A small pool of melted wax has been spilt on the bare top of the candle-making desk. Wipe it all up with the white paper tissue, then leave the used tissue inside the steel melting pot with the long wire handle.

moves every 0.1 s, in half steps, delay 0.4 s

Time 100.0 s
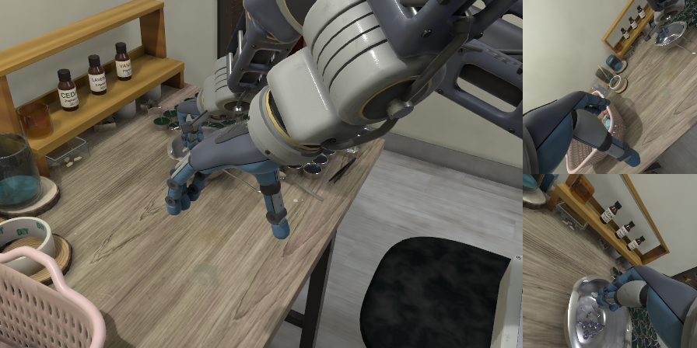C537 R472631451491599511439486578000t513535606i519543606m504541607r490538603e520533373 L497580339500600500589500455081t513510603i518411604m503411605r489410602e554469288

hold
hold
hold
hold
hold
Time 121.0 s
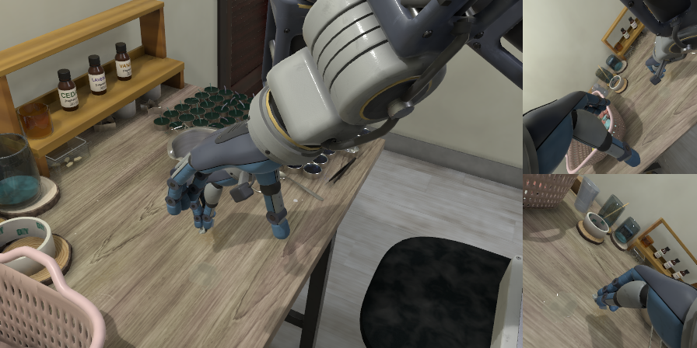C537 R484629392495599491411500545000t513534606i520542605m504540606r490538603e521510354 L497580339500600500589500455081t513510603i518411604m503411605r489410602e554470288

hold
hold
hold
hold
hold
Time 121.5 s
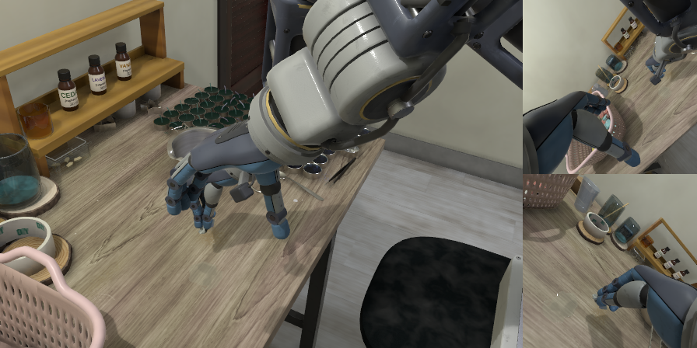C537 R484629392495599491411500545000t513534606i520542605m504540606r490538603e521510354 L497580339500600500589500455081t513510603i518411604m503411605r489410602e554470288

hold
hold
hold
hold
hold
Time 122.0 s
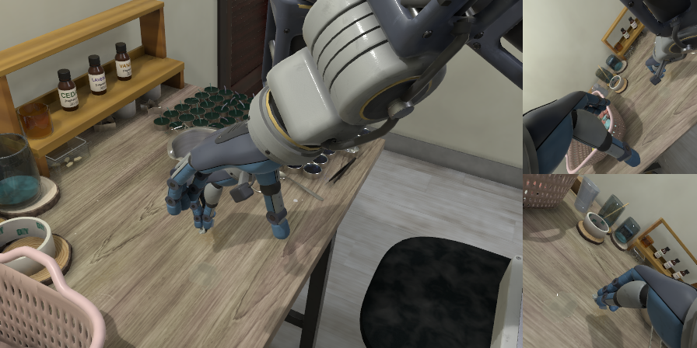C537 R484629392495599491411500545000t513534606i520542605m504540606r490538603e521510354 L497580339500600500589500455081t513510603i518411604m503411605r489410602e554470288

hold
hold
hold
hold
hold
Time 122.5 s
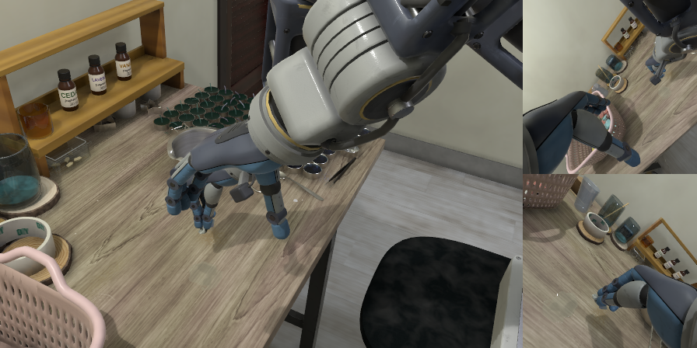C537 R484629392495599491411500545000t513534606i520542605m504540606r490538603e521510354 L497580339500600500589500455081t513510603i518411604m503411605r489410602e554470288

hold
hold
hold
hold
R500510494
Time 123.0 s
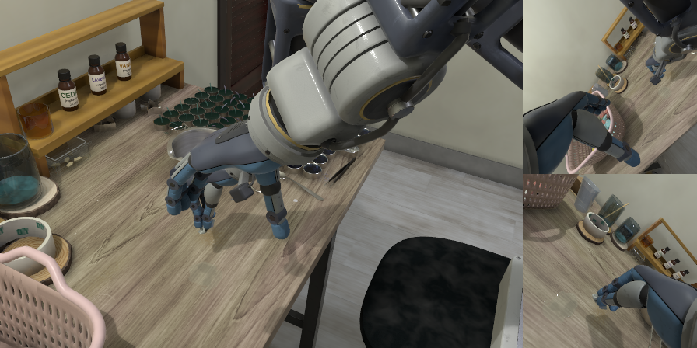C537 R484629392495599491411500545000t513534606i520542605m504540606r490538603e521510354 L497580339500600500589500455081t513510603i518411604m503411605r489410602e554470288

R499526490t501516495i497492497
R497542486t501515495m500496498
R499550482i498492497
R499546484t501514496
R500534492i499492497m500497499e484534504
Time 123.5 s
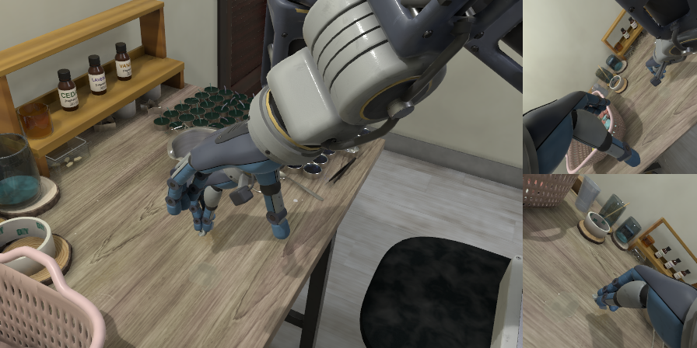C537 R483631392495599491411500545000t513534606i520542605m504540606r490538603e520511354 L497580339500600500589500455081t513510603i518411604m503411605r489410602e554470288

R503526497t501514496
R501522499
R499512499
R497500500t501513496
R499500501
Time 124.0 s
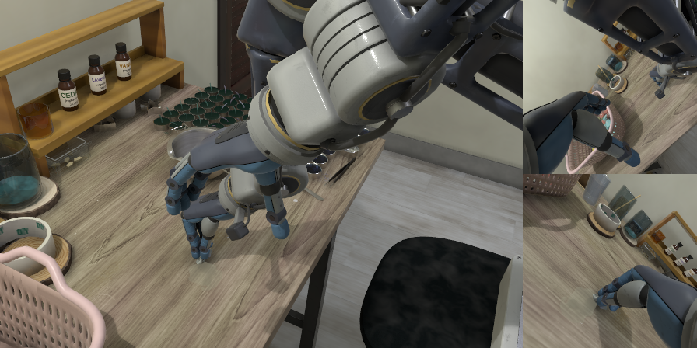C537 R483643389495599491411500545000t512534606i519543606m503540606r490538603e514521353 L497580339500600500589500455081t513510603i518411604m503411605r489410602e554469288

R503500503
R506500503
R508500503
R508500503
R510500501
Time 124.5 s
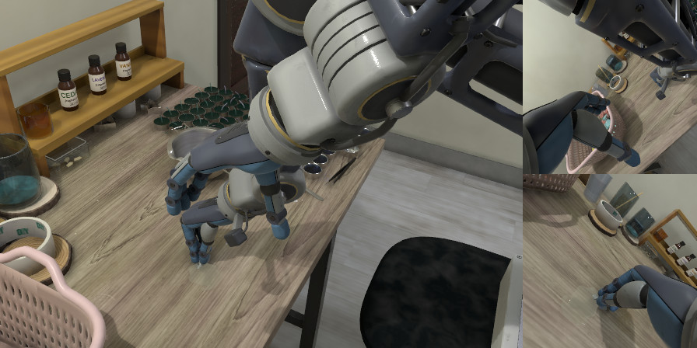C537 R482645389495599491411500545000t512534606i519542606m503540606r490538603e513524353 L497580339500600500589500455081t513510603i518411604m503411605r489410602e554469288

R511500500
R510500499
R510500499
R510500499
R511500497
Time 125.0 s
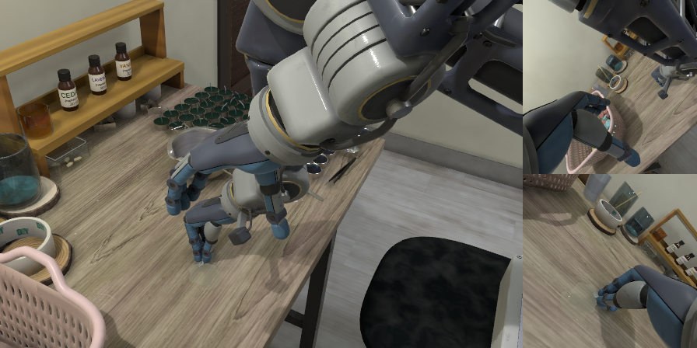C537 R484645389495599491411500545000t512534606i519542606m503540606r490538603e513524354 L497580339500600500589500455081t513510603i518411604m503411605r489410602e554469288

R511500497
R510500496
R510500496
R510500493
R510498493
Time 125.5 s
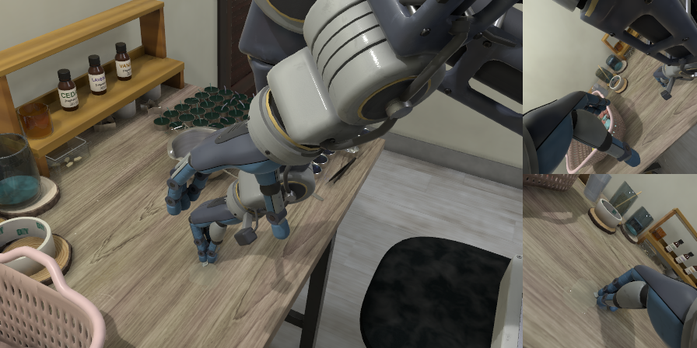C537 R486645389495599491411500545000t512534606i519542606m503540606r490538603e513524354 L497580339500600500589500455081t513510603i518411604m503411605r489410602e554469288

R508498494
R507500493
R506498492
R506498492
R504498493
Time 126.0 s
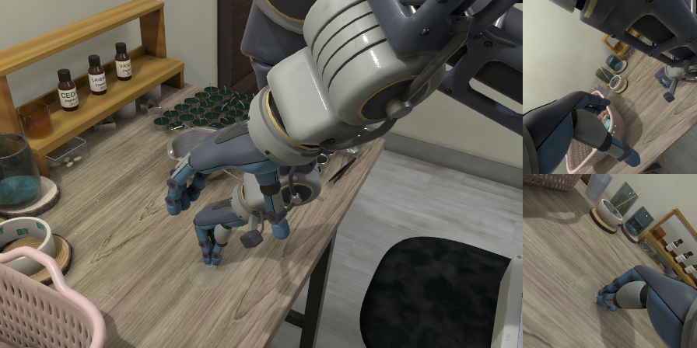C537 R488645388495599491411500545000t512534606i519542606m503540606r490538603e513524353 L497580339500600500589500455081t513510603i518411604m503411605r489410602e554469288

R503498494
R501500493
R501500493
R501500493
R500500494
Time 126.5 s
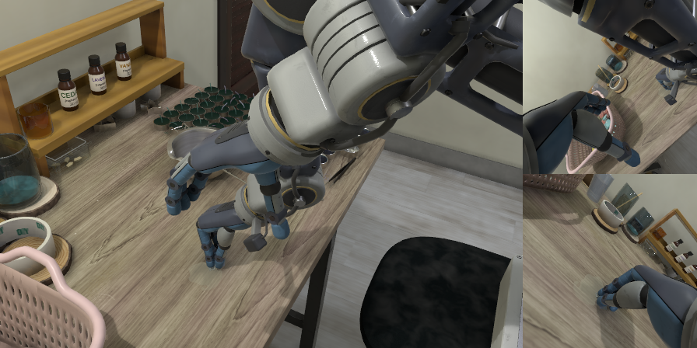C537 R489645386495599491411500545000t512534606i519542606m503540606r490538603e513523352 L497580339500600500589500455081t513510603i518411604m503411605r489410602e554469288

R497500494
R497500494
R496500496
R496500496
R493498496
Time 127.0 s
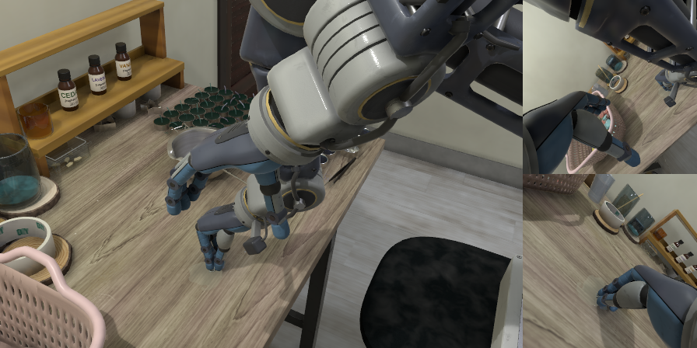C537 R488645385495599491411500545000t512534606i519542606m503540606r490538603e512523351 L497580339500600500589500455081t513510603i518411604m503411605r489410602e554469288

R493498499
R493498499
R494498500
R493498501
R493500501e503500508
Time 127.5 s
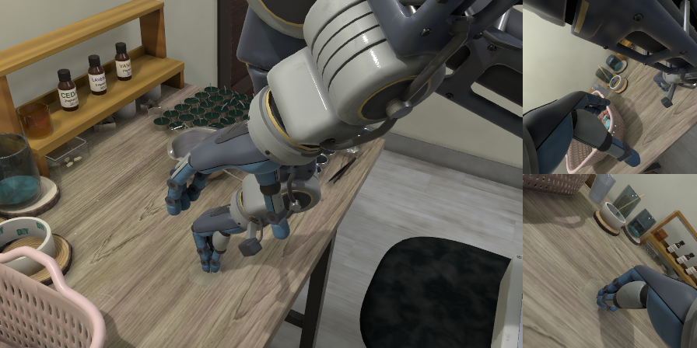C537 R487645384495599491411500545000t512534606i519542606m503540606r490538603e512523350 L497580339500600500589500455081t513510603i518411604m503411605r489410602e554469288

R493500501e504500510
R494498503e501502504
R496498501
hold
hold
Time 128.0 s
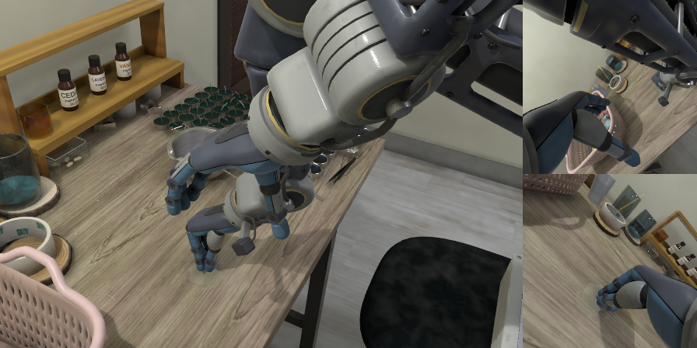C537 R485645385495599491411500545000t512534606i519542606m503540606r490538603e512523351 L497580339500600500589500455081t513510603i518411604m503411605r489410602e554469288

hold
R499500501
R496500504
R496500504
R496500504
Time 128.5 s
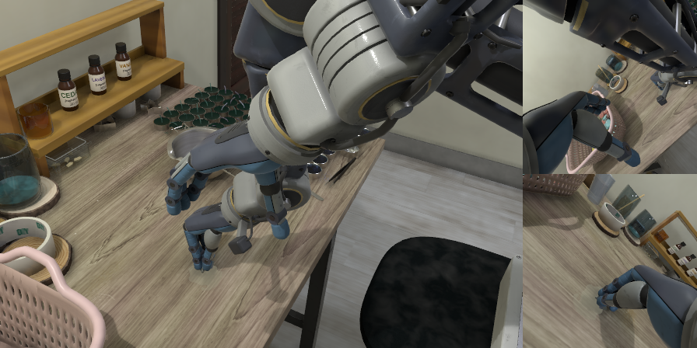C537 R484645385495599491411500545000t512534606i519542606m503540606r490538603e512523351 L497580339500600500589500455081t513510603i518411604m503411605r489410602e554469288

R499500504
R500500506
R499500507
R499500507
R500500506
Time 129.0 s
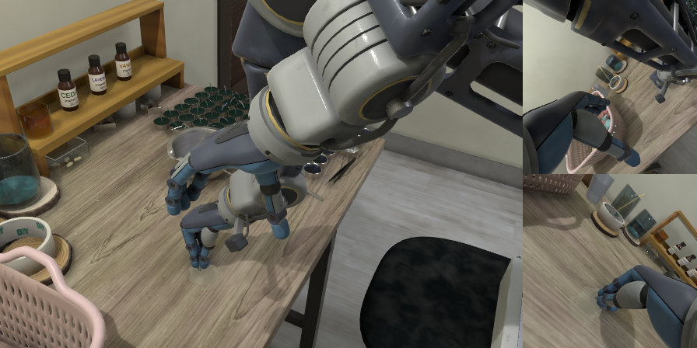C537 R483645386495599491411500545000t512534606i519542606m503540606r490538603e512524352 L497580339500600500589500455081t513510603i518411604m503411605r489410602e554469288

R501500504
R504500504
R506500506
R507500504
R508500503
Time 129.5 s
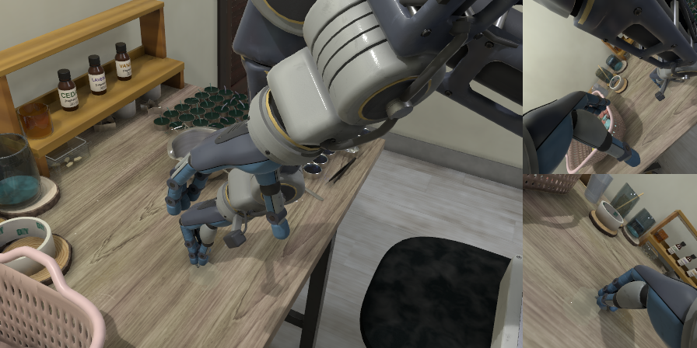C537 R482645388495599491411500545000t512534606i519542606m503540606r490538603e513524353 L497580339500600500589500455081t513510603i518411604m503411605r489410602e554469288

R508500503
R508500503
R510500501
R511500500
R510500499
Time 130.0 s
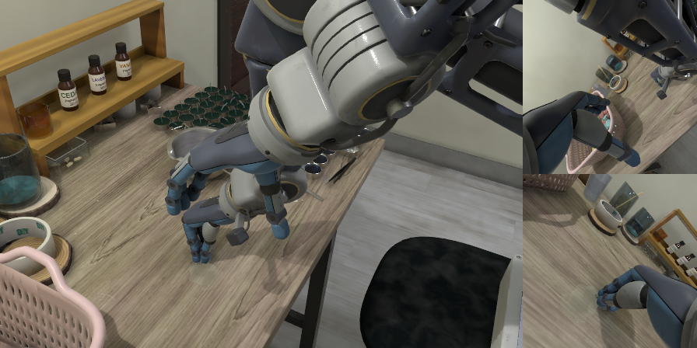C537 R483645389495599491411500545000t512534606i519542606m503540606r490538603e513524354 L497580339500600500589500455081t513510603i518411604m503411605r489410602e554469288

R511500497
R510500496
R511500494
R511500494
R510500493
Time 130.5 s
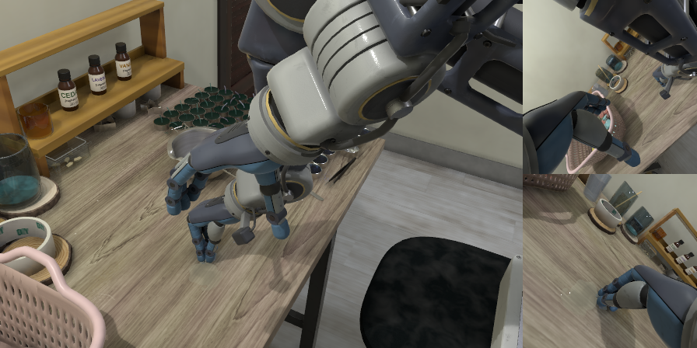C537 R485645390495599491411500545000t512534606i519542606m503540606r490538603e513524354 L497580339500600500589500455081t513510603i518411604m503411605r489410602e554469288

R508500494
R507500493
R507500493
R507500493
R506500492
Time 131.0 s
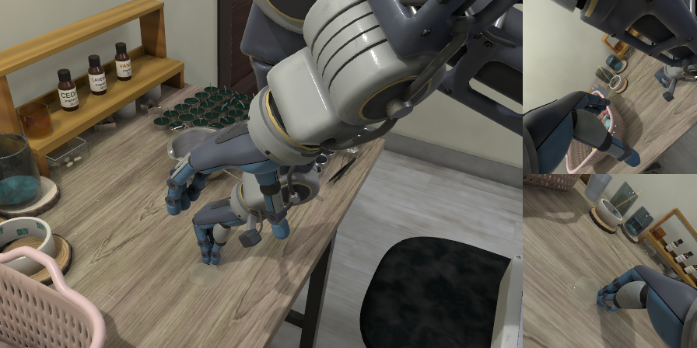C537 R487645388495599491411500545000t512534606i519542606m503540606r490538603e513524353 L497580339500600500589500455081t513510603i518411604m503411605r489410602e554469288

R503500492
R500500492
R500500492
R500500492
R499500493
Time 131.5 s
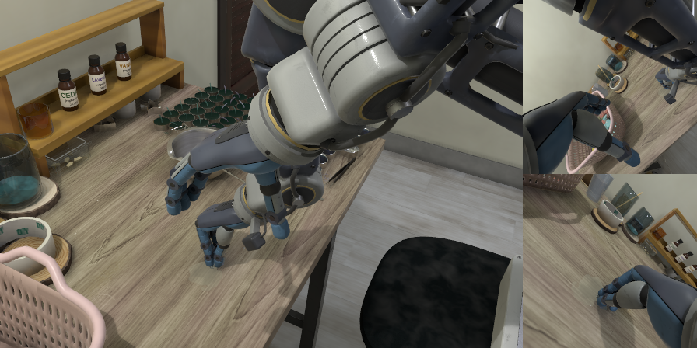C537 R488645387495599491411500545000t512534606i519542606m503540606r490538603e513524352 L497580339500600500589500455081t513510603i518411604m503411605r489410602e554469288

R497500494
R494500494
R493500496
R493498496
R497488497e507486504
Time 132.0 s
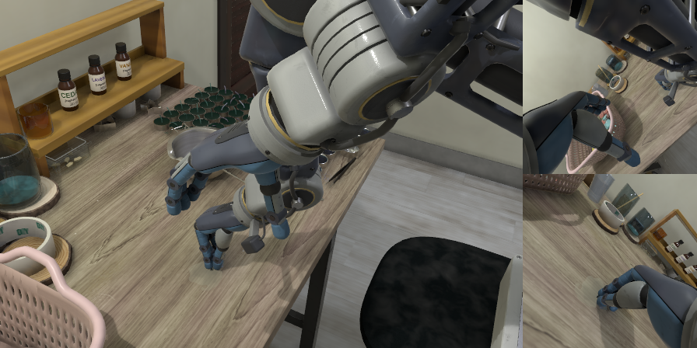C537 R488645386495600491411500545000t512534606i519542606m503540606r490538603e512524351 L497580339500600500589500455081t513510603i518411604m503411605r489410602e554469288

R500474500
R500462506
R500456508
R496452521
R490452530
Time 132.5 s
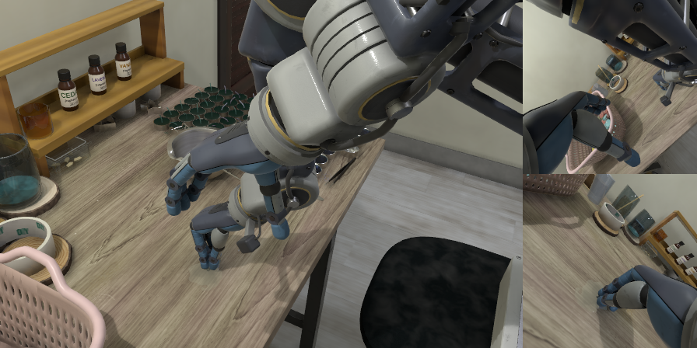C537 R487644385495599491411500545000t512534606i519542606m503540606r490538603e513523351 L497580339500600500589500455081t513510603i518411604m503411605r489410602e554469288

R490460527
R494472517
R497486508
hold
hold
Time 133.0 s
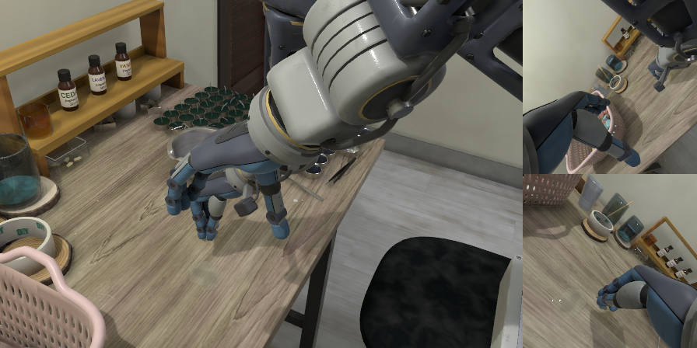C537 R485631391495599491411500545000t512534606i519542606m503540606r490538603e519511353 L497580339500600500589500455081t513510603i518411604m503411605r489410602e554469288

R501498499
hold
hold
hold
hold
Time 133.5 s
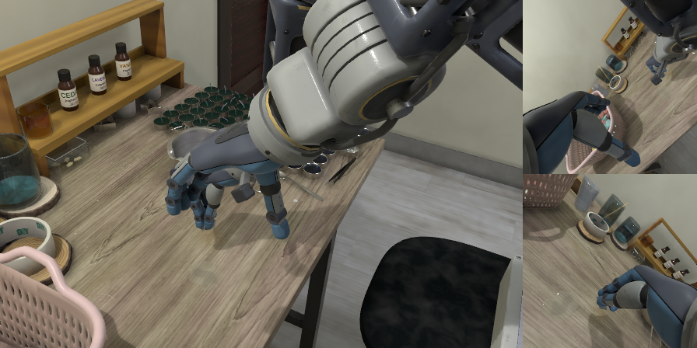C537 R484630392495599491411500545000t512534606i519542606m503540606r490538603e520510354 L497580339500600500589500455081t513510603i518411604m503411605r489410602e554469288

hold
hold
hold
hold
hold
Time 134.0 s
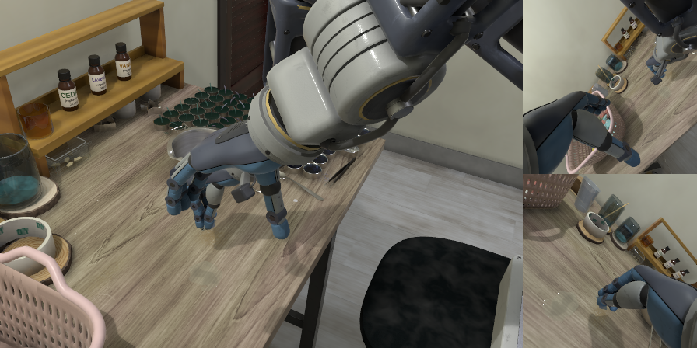C537 R484630392495599491411500545000t512534606i519542606m503540606r490538603e520510354 L497580339500600500589500455081t513510603i518411604m503411605r489410602e554469288

hold
hold
hold
hold
hold
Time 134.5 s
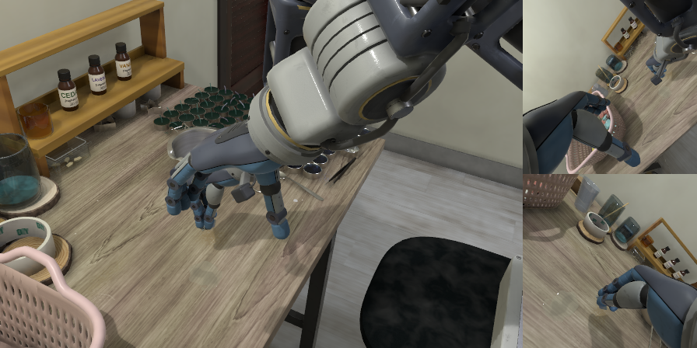C537 R484630392495599491411500545000t512534606i519542606m503540606r490538603e520510354 L497580339500600500589500455081t513510603i518411604m503411605r489410602e554469288

hold
hold
hold
hold
hold
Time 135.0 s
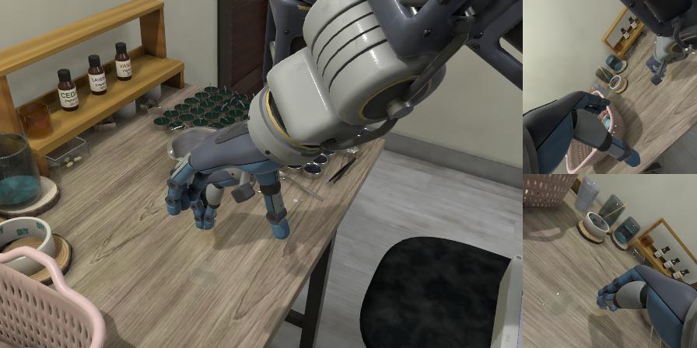C537 R484630392495599491411500545000t512534606i519542606m503540606r490538603e520510354 L497580339500600500589500455081t513510603i518411604m503411605r489410602e554469288

hold
hold
hold
hold
hold
